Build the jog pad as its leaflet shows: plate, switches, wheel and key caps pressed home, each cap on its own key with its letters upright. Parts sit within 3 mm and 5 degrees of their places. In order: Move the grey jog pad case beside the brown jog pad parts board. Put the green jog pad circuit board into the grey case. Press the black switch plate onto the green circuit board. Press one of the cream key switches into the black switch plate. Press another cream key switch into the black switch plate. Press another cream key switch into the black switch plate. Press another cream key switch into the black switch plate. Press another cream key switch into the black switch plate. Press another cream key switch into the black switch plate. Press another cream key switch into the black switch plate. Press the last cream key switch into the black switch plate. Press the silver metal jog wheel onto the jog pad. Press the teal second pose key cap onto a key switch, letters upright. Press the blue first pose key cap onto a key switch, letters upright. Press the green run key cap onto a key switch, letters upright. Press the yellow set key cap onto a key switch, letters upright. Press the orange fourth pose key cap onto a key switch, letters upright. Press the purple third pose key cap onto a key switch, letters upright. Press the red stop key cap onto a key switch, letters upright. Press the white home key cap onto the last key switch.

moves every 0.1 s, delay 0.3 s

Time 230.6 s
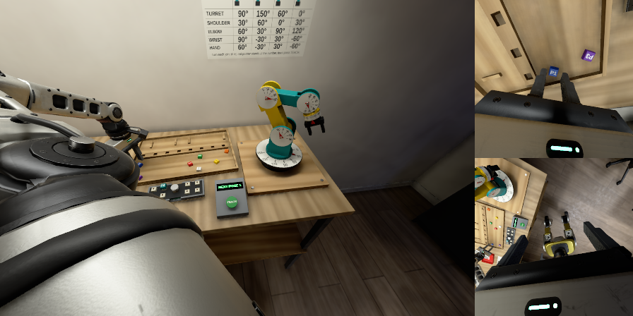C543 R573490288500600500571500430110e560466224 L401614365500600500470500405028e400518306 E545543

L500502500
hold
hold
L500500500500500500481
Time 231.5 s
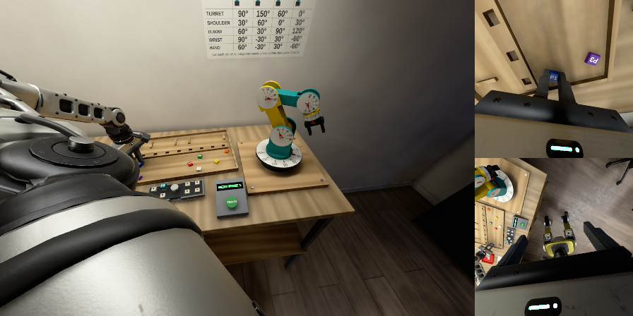C543 R573490288500600500571500430110e560466224 L402618365500600500470500405017e401519308 E545543

L500493500
L500485500
L502476497500496500500
L505471494500490500500
L510477488500479500500
L515487483500469500500
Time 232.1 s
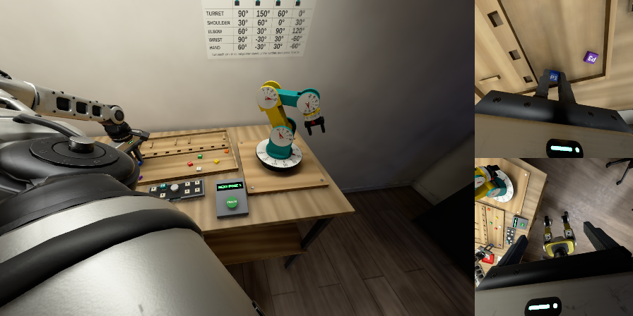C543 R573490288500600500571500430110e560466224 L402615365500600500470500405017e400518306 E545543

L519495479500460500500
L521498476500455499500
L522500474500453499500
L523500475500453499500
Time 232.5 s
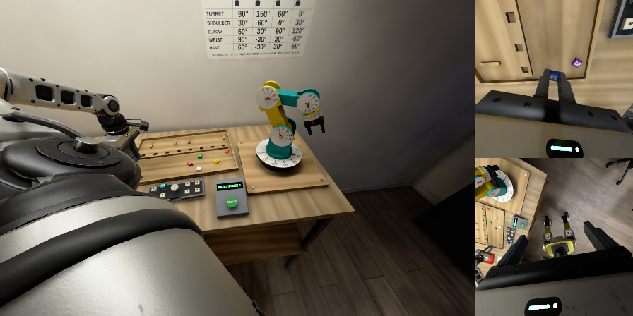C543 R573490288500600500571500430110e560466224 L407605360499600501506501400017e399509299 E545543

L523500475499453499500
L523500474499452499500
L522500475500452500500
L522500475500453500500
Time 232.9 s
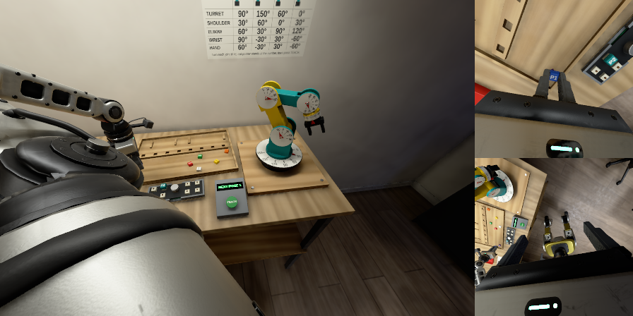C543 R573490288500600500571500430110e560466224 L415605350500600501561501421017e401503297 E545543

L520500477500457500500e508487500
L517502481500464499500e507491501
L512507487500475499500e505497506
L507511492499485500500
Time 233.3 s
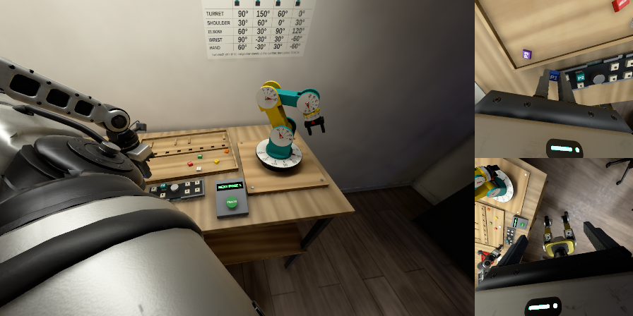C543 R573490288500600500571500430110e560466224 L426605338500600500599500485017e406494297 E545543

L503513497
L500512499
L500507500
L500502500
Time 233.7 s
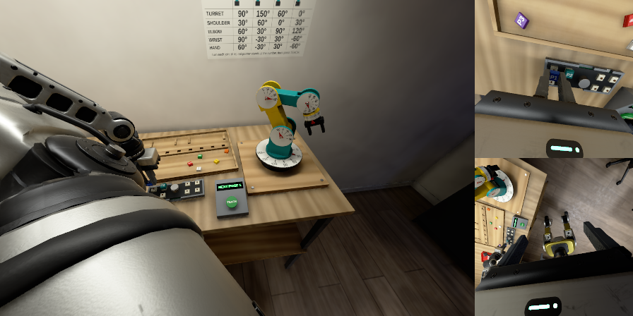C543 R573489288500600500571500430110e560466224 L430607333500600500599500517017e407493299 E545543

hold
hold
L500502500
L499504500
